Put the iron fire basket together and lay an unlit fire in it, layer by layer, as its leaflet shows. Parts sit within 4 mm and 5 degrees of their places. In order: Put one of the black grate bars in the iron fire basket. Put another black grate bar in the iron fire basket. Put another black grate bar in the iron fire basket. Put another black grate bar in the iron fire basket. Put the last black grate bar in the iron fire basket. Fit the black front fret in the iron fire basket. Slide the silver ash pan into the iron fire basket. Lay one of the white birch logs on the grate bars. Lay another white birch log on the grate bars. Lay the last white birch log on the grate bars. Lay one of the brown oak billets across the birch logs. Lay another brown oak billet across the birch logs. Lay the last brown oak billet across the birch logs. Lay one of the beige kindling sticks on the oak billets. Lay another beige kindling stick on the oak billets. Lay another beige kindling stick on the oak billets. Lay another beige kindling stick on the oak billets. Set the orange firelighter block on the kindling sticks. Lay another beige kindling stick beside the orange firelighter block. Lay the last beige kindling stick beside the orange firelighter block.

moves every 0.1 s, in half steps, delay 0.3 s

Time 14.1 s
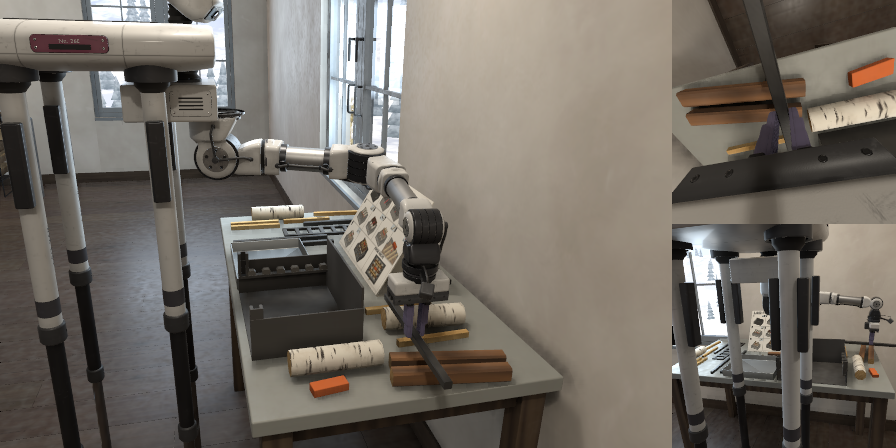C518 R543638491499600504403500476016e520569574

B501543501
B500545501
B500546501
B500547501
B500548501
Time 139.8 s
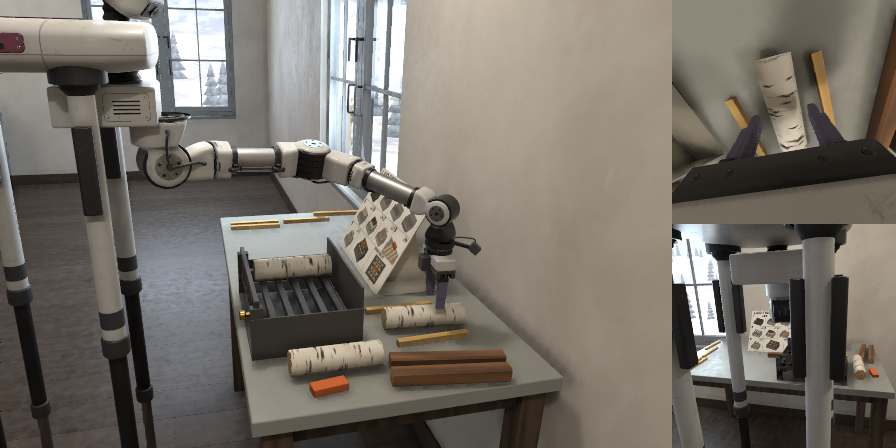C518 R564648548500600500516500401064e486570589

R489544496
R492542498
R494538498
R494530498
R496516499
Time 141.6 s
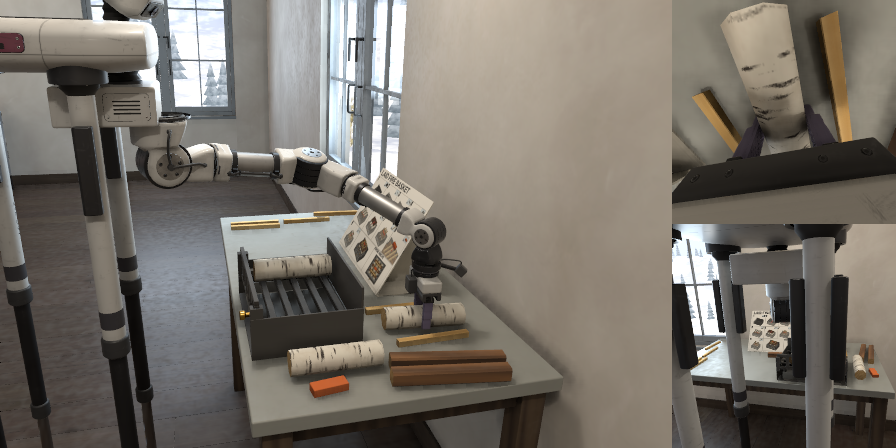C518 R557662546500600500516500401052e484576592

R482394505
R470386501
R460392502
R449396503499498502500
R440398504
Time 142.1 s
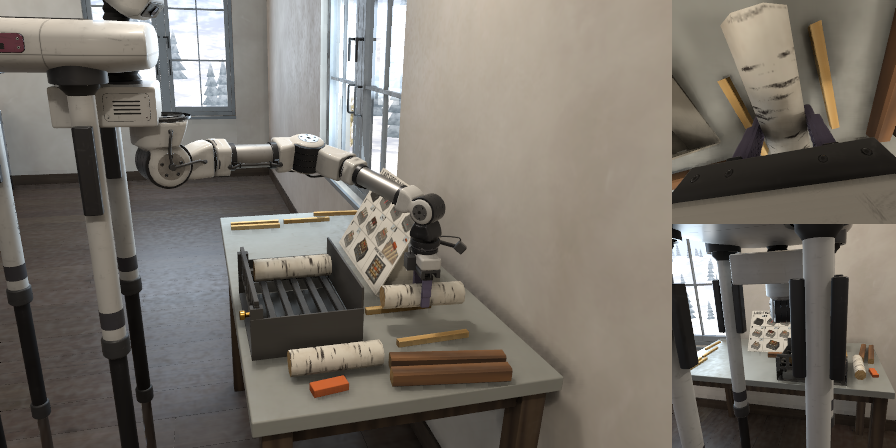C518 R555645547500600500516500401052e483568596

R427406505500498500500e457452550
R419416506500498500500e454452548
R409432510499496502500
R404444512499496502500
R397460514499496502500
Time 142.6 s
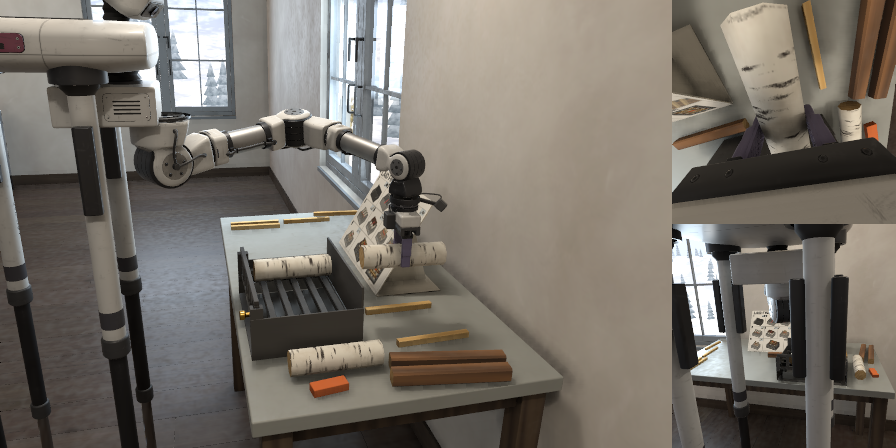C518 R540620548501600500517500402052e475553607

R393474515499496502500
R389488514499496502500
R385496513499496502500
R383498514499496502500
R383498514500496500500e429492541
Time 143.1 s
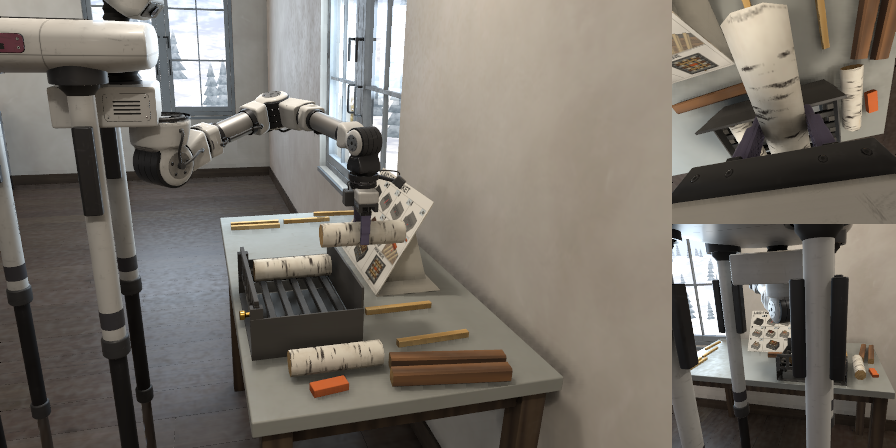C518 R515610551500600500521500402052e460543619

R387512513500496500500
R396532510
R429568505499498502500
R464594501
R490606499
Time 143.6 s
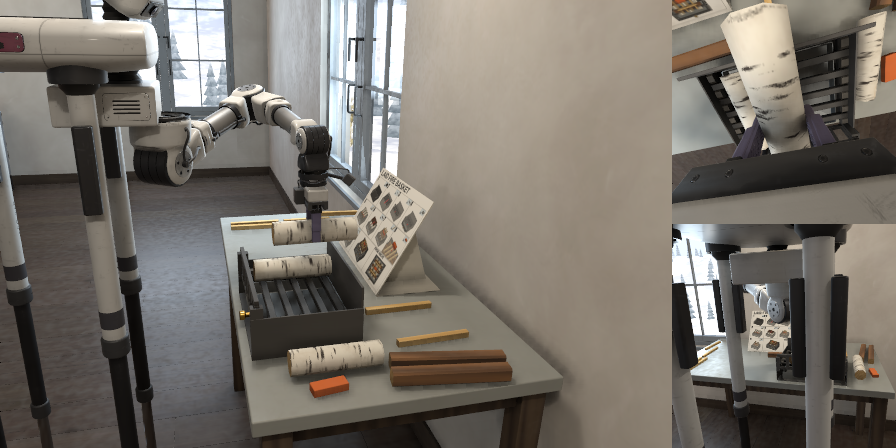C518 R487611554501600500524500403052e442540630

R498598499
R503576499
R503550499
R501524498
hold
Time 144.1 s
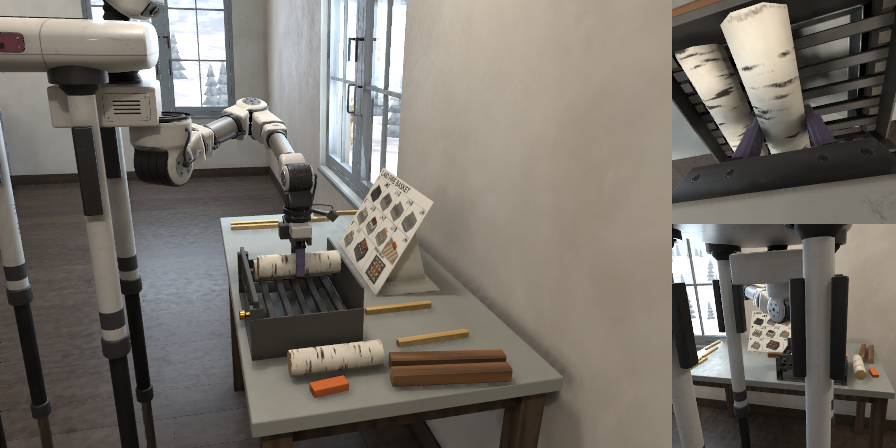C518 R480634554500600500524500403052e442549633

hold
hold
hold
R499504497
R497512495
R497516497
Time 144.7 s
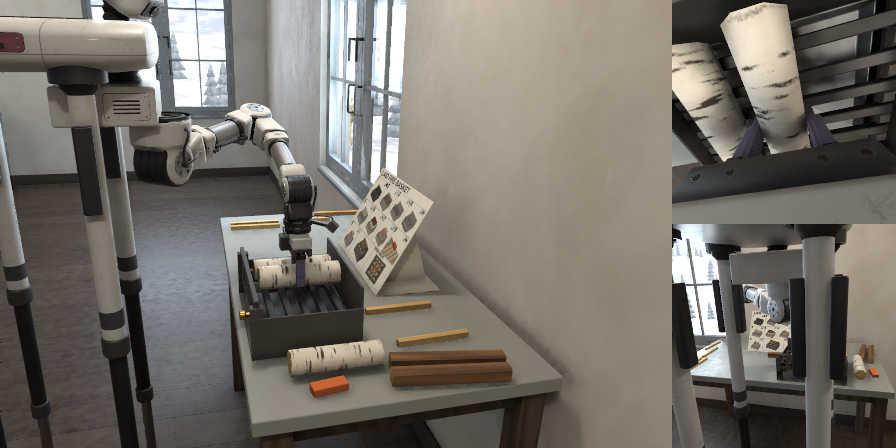C518 R480639554500600500525500403052e444553632

R498514499
R499510502
R500508500500498500515
R500504500500498500512
R500502500500500500500
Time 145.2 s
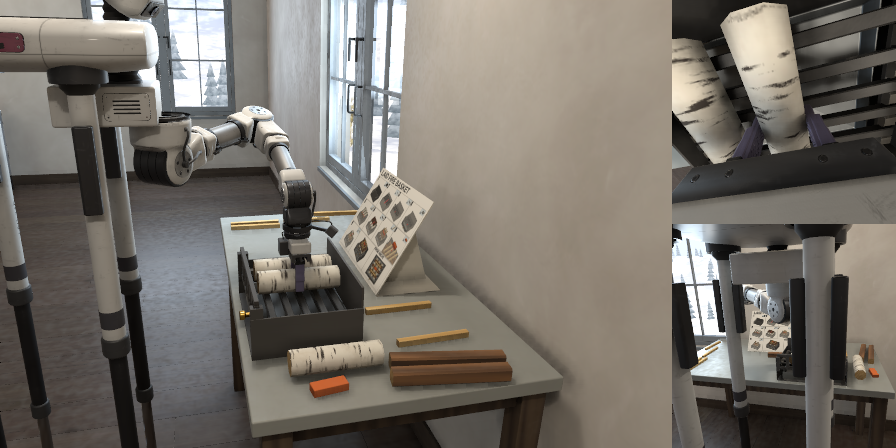C518 R479642553500600500525500403052e445555632

hold
hold
hold
hold
hold
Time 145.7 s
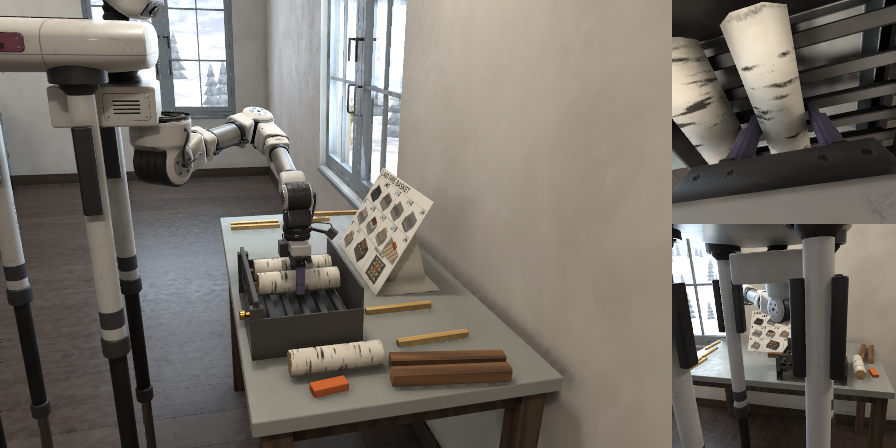C518 R480643554500600500525500403064e445556632

R500474500
R499444497
R500416492
R505410478
R525434451
R546468424
R556496406e608516427
